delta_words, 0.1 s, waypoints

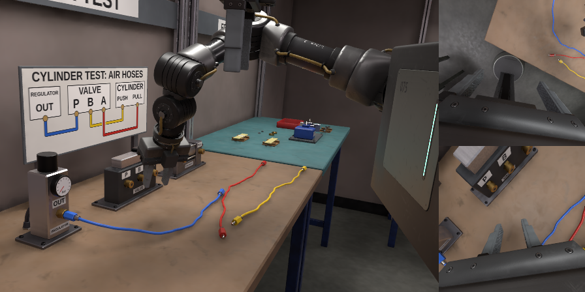R -136 305 897, -23 91 34, 84 0 54, 38. L 26 6 550, 0 100 0, 16 0 99, 110. Camera 403, 1 23 97, 100 -6 0

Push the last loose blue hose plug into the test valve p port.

R right 70 away 90 tipnear 2 cw 18 tipright 1 open 3 L right 0
